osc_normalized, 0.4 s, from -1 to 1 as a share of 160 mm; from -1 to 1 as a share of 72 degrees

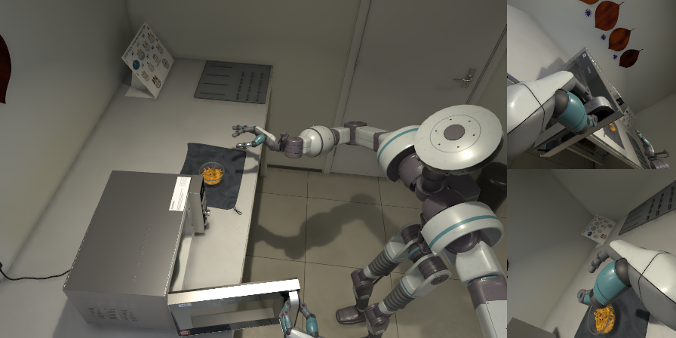R 646 -535 211, 98 9 -17, 9 -100 0, 89, tips 33 25 153, 30 96 155, 6 172 141. L 605 255 222, -4 -100 -8, -100 4 1, 0, tips 21 -45 151, 33 -69 153, 9 -62 149. Base. Camera 858 754 1439, -15 -66 -73, -98 20 2

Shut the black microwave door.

[0.001, 0.003, 0.001, 0.000, 0.000, 0.000, -0.49, 0.000, 0.000, 0.000, 0.000, 0.000, 0.000, 0.000, 0.000, 0.000, -0.019, -0.282, 0.000, 0.003, 0.000, 0.094, 1.00, 0.000, 0.000, 0.000, 0.000, 0.000, 0.000, 0.000, 0.000, 0.000, 0.000, 0.000, 0.000]
